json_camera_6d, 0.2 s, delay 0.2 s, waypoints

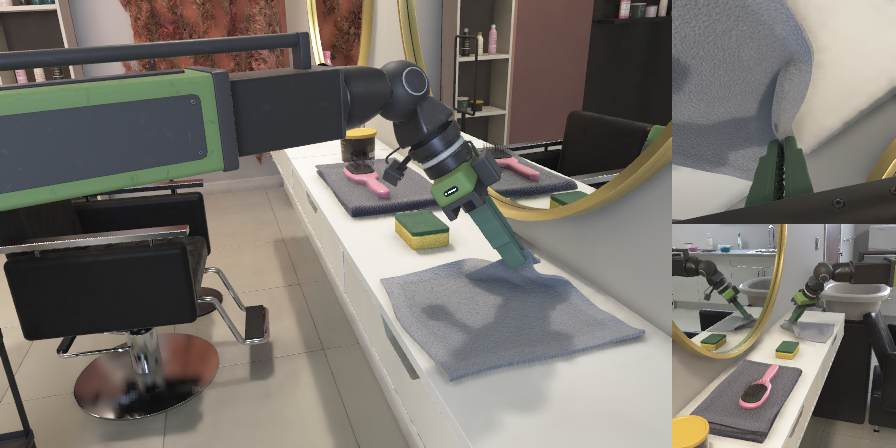R 231 39 705, 60 78 17, 33 -43 84, 5. Camera 358, -5 -93 -36
{"arm": {"position": [0.231, 0.039, 0.705], "rotation": [-0.729, 0.447, 0.519, 0.333, -0.432, 0.838], "gripper": 0.005}}

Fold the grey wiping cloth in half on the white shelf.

{"arm": {"position": [0.216, 0.043, 0.692], "rotation": [-0.632, 0.378, 0.676, 0.507, -0.459, 0.730], "gripper": 0.004}}
